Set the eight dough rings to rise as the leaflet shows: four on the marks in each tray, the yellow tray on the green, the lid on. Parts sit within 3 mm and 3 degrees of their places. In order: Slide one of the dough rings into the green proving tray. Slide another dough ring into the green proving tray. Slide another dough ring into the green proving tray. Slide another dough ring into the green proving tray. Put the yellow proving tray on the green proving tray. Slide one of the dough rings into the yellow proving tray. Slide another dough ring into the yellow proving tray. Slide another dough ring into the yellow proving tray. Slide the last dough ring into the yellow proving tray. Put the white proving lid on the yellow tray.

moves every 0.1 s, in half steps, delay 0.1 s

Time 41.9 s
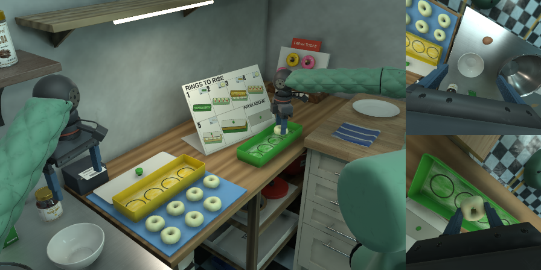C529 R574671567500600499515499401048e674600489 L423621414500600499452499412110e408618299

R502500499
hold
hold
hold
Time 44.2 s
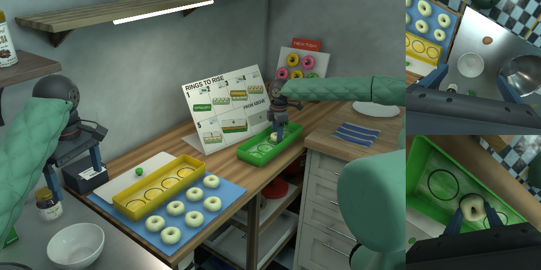C529 R572682573500600500515499401048e670607494 L423621414500600499452499412110e408618299

R496504501
R498506499
R501504496
R501502496
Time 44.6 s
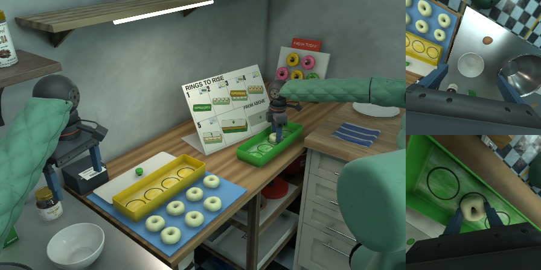C529 R571684573500600499515499401048e669609495 L423621414500600499452499412110e408618299

hold
R501498498
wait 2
R503498497
hold
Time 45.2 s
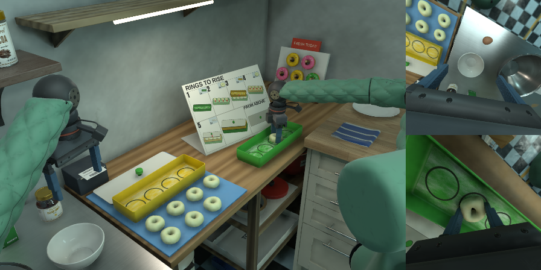C529 R571685573500600500515499401048e669609495 L423621414500600499452499412110e408618299

R503496497
hold
hold
R501496496500500500510
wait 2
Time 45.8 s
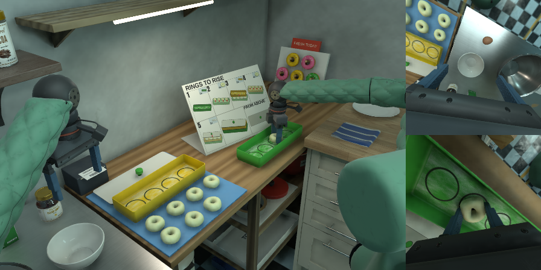C529 R571685573500600499515499401048e669608495 L423621414500600499452499412110e408618299

hold
R501496498500500500509
hold
hold
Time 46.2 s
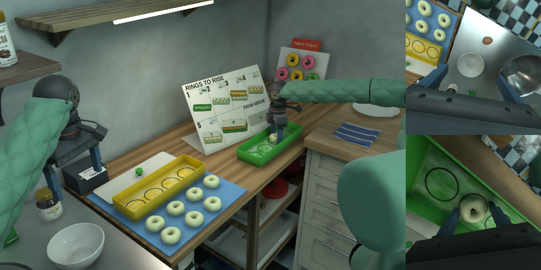C529 R571685573500600499515499401067e669609495 L423621414500600499452499412110e408618299

hold
R501490496
R501482496
R501468496
R501458496e492504506
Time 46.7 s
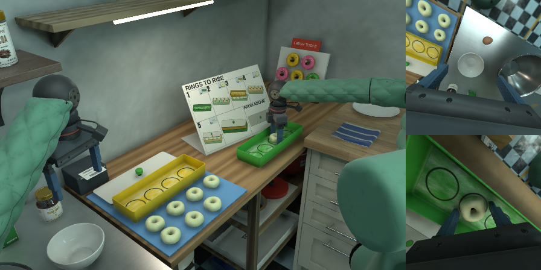C529 R571683573500600499515499401067e669608495 L423621414500600499452499412110e408618299

R501444496
R498438493
R485438479
R469446462
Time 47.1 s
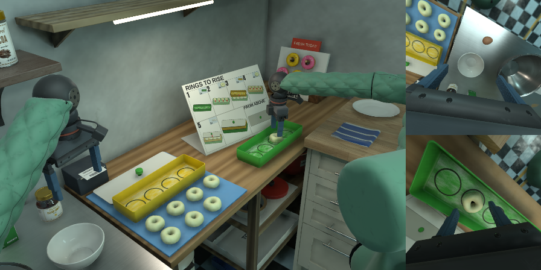C529 R571674573500600499515499401067e670606494 L423621414500600499452499412110e408618299

R453462445
R440476431
R430486423
R427492420
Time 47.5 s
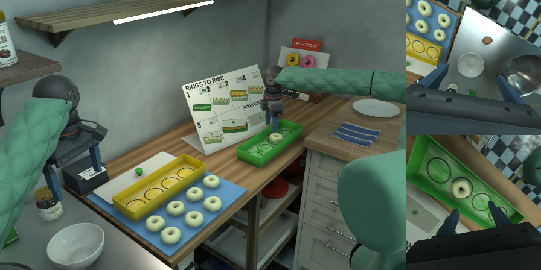C529 R560666561501600500515500401067e668608495 L422621414500600499452499412110e408618299

R427496420
R425496419
R436498430
R450498442
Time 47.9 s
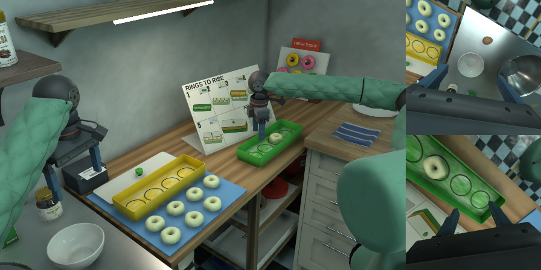C529 R544665545501600500515499401067e662620501 L422621414500600499452499412110e408618299

R458498449
R456498448499500502503
R451500443
R447500438
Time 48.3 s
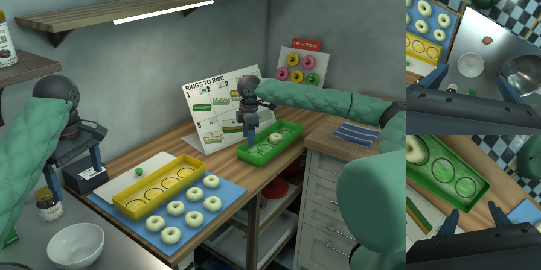C529 R534665535500600499515499401070e652645507 L423621414500600499452499412110e408618299

R440498432
R432496425e397592521
R430496423e403556519
R504504501
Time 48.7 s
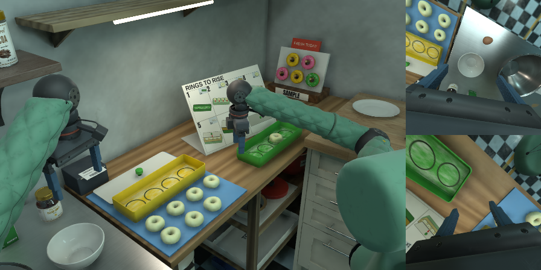C529 R527665525500600500515500401070e643658510 L423621414500600499452499412110e408618299

R501500502500500500500
hold
hold
hold
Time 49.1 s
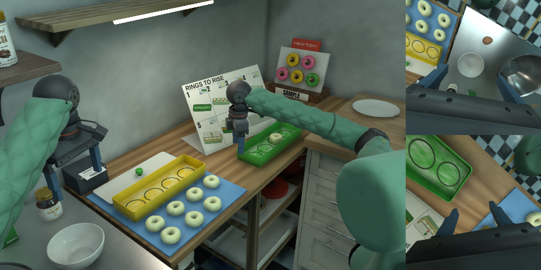C529 R526666526500600500515500401070e643659510 L422621414500600499452499412110e408618299

R503496497
hold
R505498497
R509498498500502500500
R512498501
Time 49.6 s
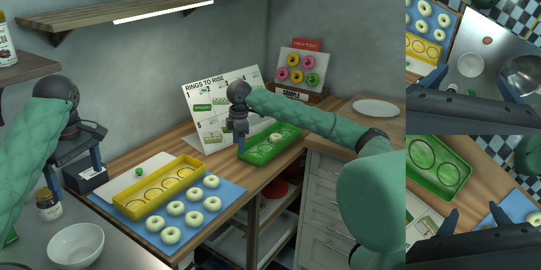C529 R527666526500600500515500401070e644657510 L422621414500600499452499412110e408618299

R514498502500502500500
R516498502500502500500e513484497
R518498501
R520496501499504502500
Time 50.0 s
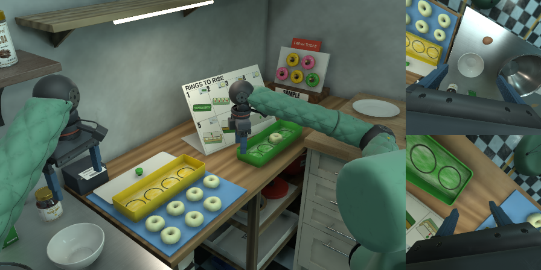C529 R529666527500600499513499401070e647654509 L423621414500600499452499412110e408618299

R520496501
R522492502499504502500
R521492500
R521490498500502500500
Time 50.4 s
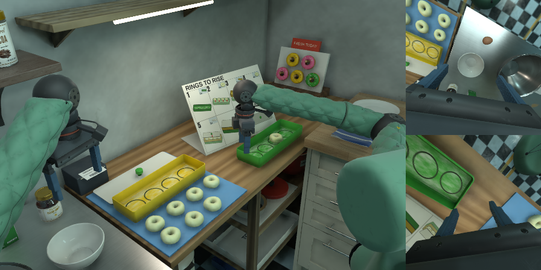C529 R533666528499600499511499401070e656637506 L423621414500600499452499412110e408618299

R518490495500502500500
R514488494501504502500e511452491
R510488493e505444491
R505486491e498444493
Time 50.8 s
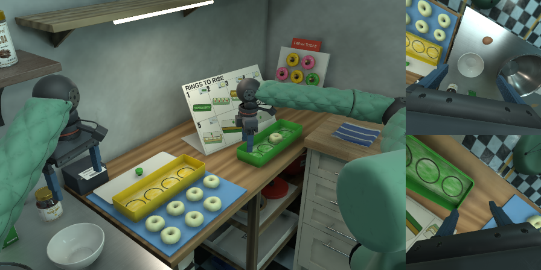C529 R535664528499600499509499400070e660621503 L423621414500600499452499412110e408618299

R497486489e489442495
R492486485502502501500e483430493
R486486484e475416491
R481486480e468408489
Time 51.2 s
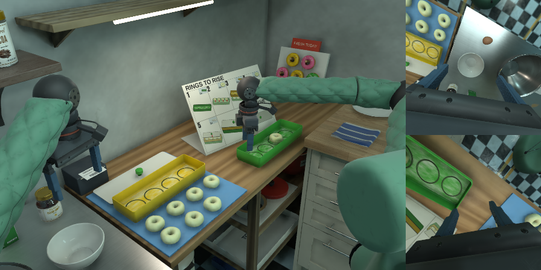C529 R534662526499600500508500400070e659605500 L423621414500600499452499412110e408618299

R477490477e458404488
R472492475e449406488
R466494474502498501500e443410488
R462498471e435416488
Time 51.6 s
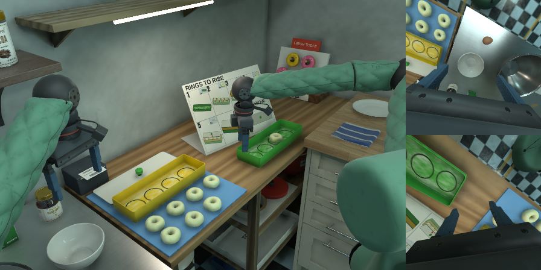C529 R528661521499600500508500400070e651586496 L423621414500600499452499412110e408618299

R461500468500496500500e428422488
R457502467e424426489
R455506467e420434490
R456510465500498500500e419442492
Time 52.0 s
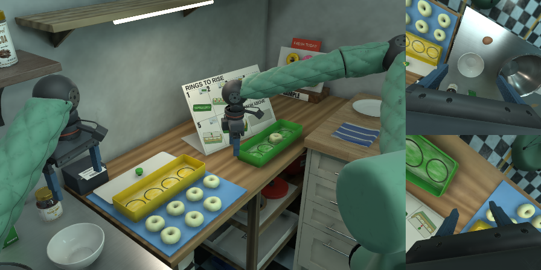C529 R520662516499600501510501400070e638570493 L422621414500600499452499412110e408618299

R456512463500496500500e417448492
R458512464500496500500e417456494
R462514467499496502500e423464493
R463514467499496502500e425468494
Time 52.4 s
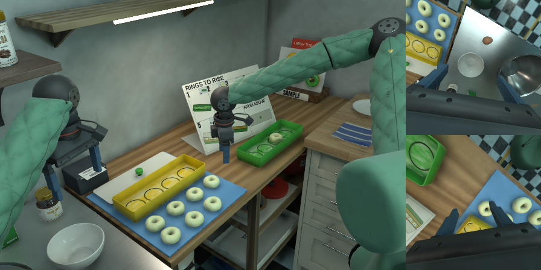C529 R510665509500600501512501401070e624559490 L422621414500600499452499412110e408618299

R469514471498498499500e428476497
R473514472498498499500e432482498
R476512475e440488498
R479510478e448492500
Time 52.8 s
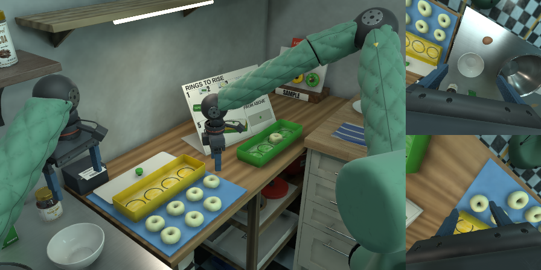C529 R504669503500600500514500401070e613554487 L422621414500600499452499412110e409618299

R484508481500498500500e454496502
R489504487e462500504
R494500490e472504505
Re479506507
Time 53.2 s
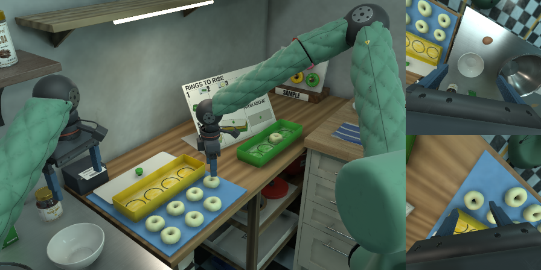C529 R500671500501600500515500401070e609552486 L422621414500600499452499412110e409618299

R501498496
hold
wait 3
R502496499
R504496499
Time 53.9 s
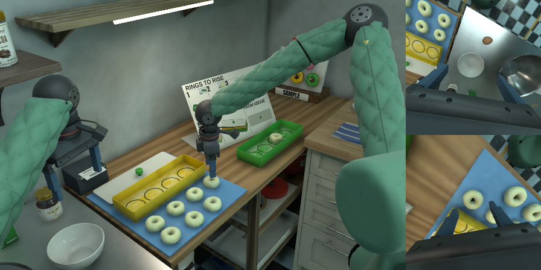C529 R500672500500600500515499401070e609552486 L422621414500600499452499412110e409618299

hold
hold
hold
R501504498
R501514498e487530525
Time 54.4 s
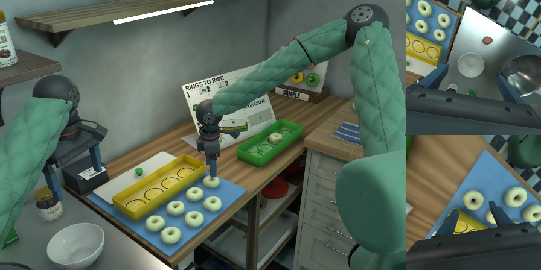C529 R501672500500600500515500401070e609552487 L423621414500600499452499412110e409618299

R501528498e491548539
R502540499
R502544499
R501542496
